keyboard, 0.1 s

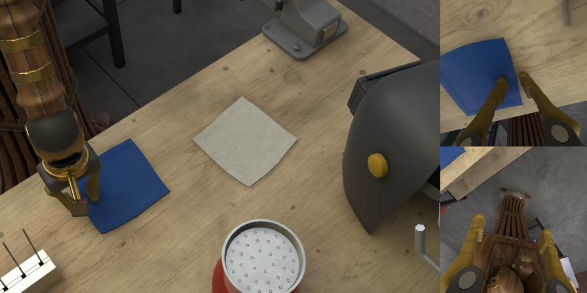R -459 550 605, 0 100 0, -100 0 6, 100. L -205 793 412, 1 100 0, -80 1 -59, 23. Camera 1711, 4 83 55, 100 -4 0

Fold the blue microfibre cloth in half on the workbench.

L> d1 w1 x9
